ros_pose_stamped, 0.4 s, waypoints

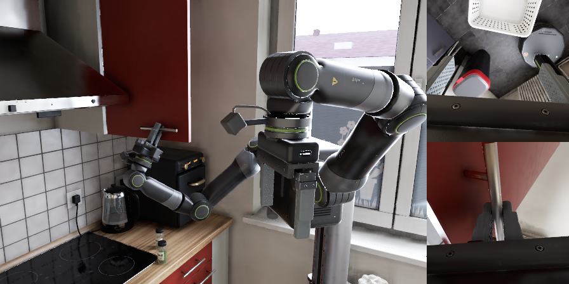R 520 -198 1536, -46 -25 85, 57 66 50, 12. L 395 565 1509, 0 0 -100, 0 -100 0, 110. Camera 617 997 1713, -24 -95 -19, -97 25 0
right_pose: {position: {x: 0.5198, y: -0.1980, z: 1.5362}, orientation: {x: 0.209, y: -0.172, z: -0.358, w: 0.894}}
right_gripper: {position: 0.0117}
left_pose: {position: {x: 0.3953, y: 0.5652, z: 1.5093}, orientation: {x: 1.000, y: 0.000, z: -0.001, w: 0.001}}
left_gripper: {position: 0.1100}

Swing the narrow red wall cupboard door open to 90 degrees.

right_pose: {position: {x: 0.5379, y: -0.1864, z: 1.5365}, orientation: {x: 0.206, y: -0.176, z: -0.387, w: 0.882}}
right_gripper: {position: 0.0257}
left_pose: {position: {x: 0.3963, y: 0.5639, z: 1.5098}, orientation: {x: 1.000, y: 0.000, z: 0.000, w: 0.000}}
